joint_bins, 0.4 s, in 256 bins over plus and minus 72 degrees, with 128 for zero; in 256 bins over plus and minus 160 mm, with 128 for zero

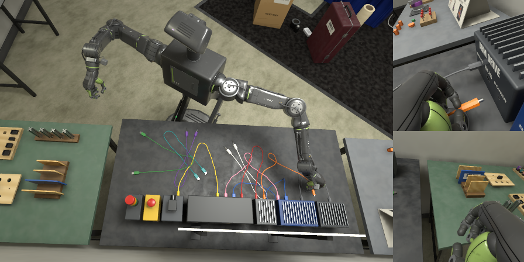R joints -46 74 66 129 91 -69 37, 359 -346 231, 4 38 -93, 100 -7 1, 4, tips 17 33 106, 18 61 108, 6 44 74, -10 40 66, -21 39 59. L joints 72 107 -108 68 59 -43 121, 151 861 48, 32 22 -92, 57 -82 0, 0, tips 17 -37 107, 19 -53 108, 7 -45 64, -10 -43 57, -22 -42 51. Torso joints 410. Base. Camera 677 361 1258, -37 -16 -92, -52 86 6

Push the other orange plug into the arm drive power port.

128 128 128 128 128 128 128 11 128 128 128 128 128 128 128 128 128 128 128 128 128 128 128 127 115 131 109 144 118 101 0 128 128 128 128 128 128 128 128 128 128 128 128 128 128 128 128 128 128 128
